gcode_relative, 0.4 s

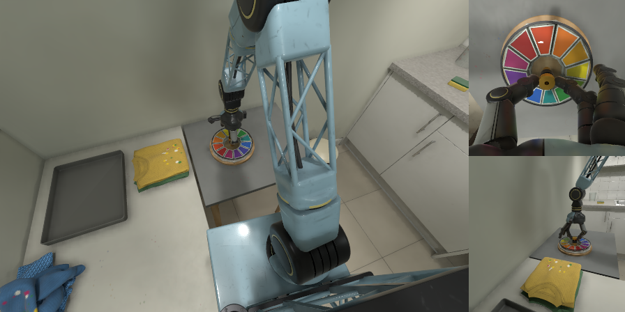R 614 53 80, 1 0 -100, 100 -4 1, 26, tips 0 -26 176, 30 95 176, 0 23 178, -30 98 175. Camera 9 187 825, 55 -13 -83, -23 -97 0

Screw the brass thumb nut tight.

G91 G1 X0.1 Y-0.8 Z0.2 A0.1 B0.0 C-25.9 S11.3
